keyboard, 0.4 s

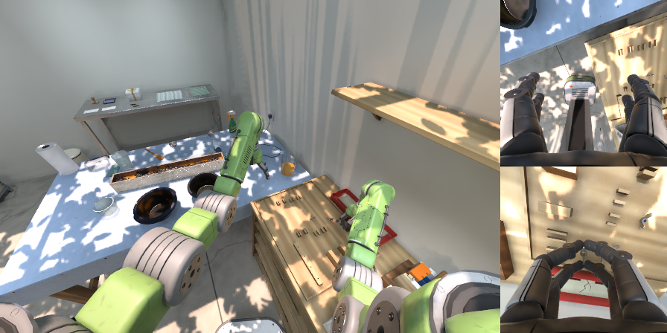R 450 722 368, 0 100 0, -61 0 80, 0, tips 19 -7 146, 18 7 147, -18 7 146, -18 -7 146. L 2 540 519, 0 100 0, 100 0 6, 126, tips 18 74 147, 18 -74 147, -18 -74 147, -18 74 147. Base. Camera 833, 0 69 73, 100 0 0

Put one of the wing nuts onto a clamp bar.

R> d23 r29 s18 q15
